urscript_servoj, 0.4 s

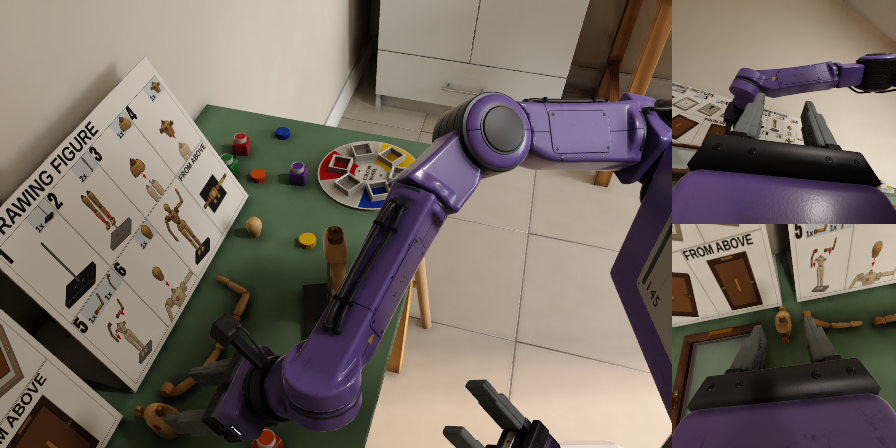R joints 108 -9 53 62 45 78 80, 692 23 99, 77 -26 -58, -32 -95 1, 55. L joints 65 47 58 129 -134 114 88, 370 75 153, 64 -33 69, -52 -85 8, 52. Torso joints 606. Base. Camera 527 435 807, -2 -71 -71, -100 2 0
servoj([1.8765, -0.1616, 0.9300, 1.0857, 0.7831, 1.3580, 1.4002]) # right
rq_move(106) # right
servoj([1.1285, 0.8195, 1.0094, 2.2454, -2.3395, 1.9950, 1.5434]) # left
rq_move(114) # left
set_torso([0.606])
set_base([0.000, 0.000, 0.0000])

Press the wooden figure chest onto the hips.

servoj([1.8402, -0.1983, 0.9214, 1.0121, 0.7790, 1.3529, 1.3942]) # right
servoj([1.1297, 0.8196, 1.0089, 2.2446, -2.3390, 1.9945, 1.5452]) # left
set_base([0.000, 0.000, -0.0001])
